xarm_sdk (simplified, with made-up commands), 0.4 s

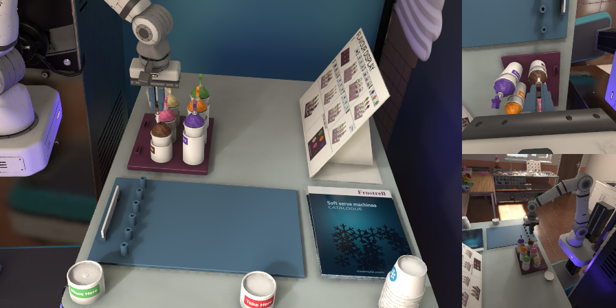R 466 -127 189, 2 17 -99, -99 14 0, 7. Camera 495 -1275 853, 11 81 -57, 99 -10 6
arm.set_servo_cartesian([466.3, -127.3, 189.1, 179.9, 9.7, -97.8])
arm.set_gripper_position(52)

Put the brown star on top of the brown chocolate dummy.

arm.set_servo_cartesian([472.4, -101.5, 181.3, 180.0, 10.0, -97.8])
arm.set_gripper_position(0)
